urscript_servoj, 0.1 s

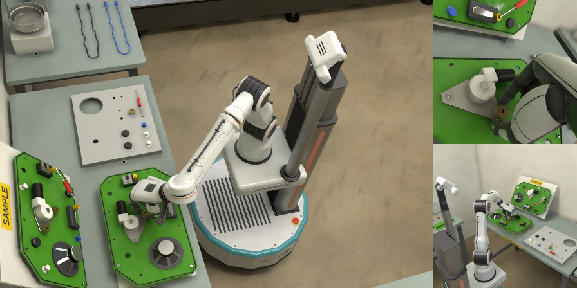R joints -41 19 91 -64 84 74, 590 289 53, 0 0 -100, 73 -68 0, 15, tips 20 41 177, 23 91 178, 9 64 99, -14 58 89, -30 58 79. Torso joints 331. Base. Camera 690 1105 1601, -23 -55 -80, -96 26 9
servoj([-0.7167, 0.3353, 1.5837, -1.1103, 1.4596, 1.2878])
rq_move(227)
set_thumb([0.020, 0.041, 0.177])
set_index([0.023, 0.091, 0.178])
set_middle([0.009, 0.064, 0.099])
set_ring([-0.014, 0.058, 0.089])
set_little([-0.030, 0.058, 0.079])
set_torso([0.331])
set_base([0.000, 0.000, 0.0000])

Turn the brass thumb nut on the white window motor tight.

rq_move(238)
set_thumb([0.004, 0.046, 0.177])
set_index([0.037, 0.086, 0.178])
set_middle([0.009, 0.064, 0.098])
